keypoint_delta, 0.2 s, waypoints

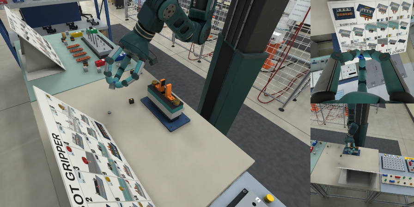R -105 297 407, -47 65 -60, 25 -55 -79, 11, tips 0 -15 152, 9 5 151, -14 8 151. Base. Camera 551, 2 68 73, 100 -4 0

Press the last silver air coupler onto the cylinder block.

R522497524507506503510526520t500511495i492496495m514493492 B500500500
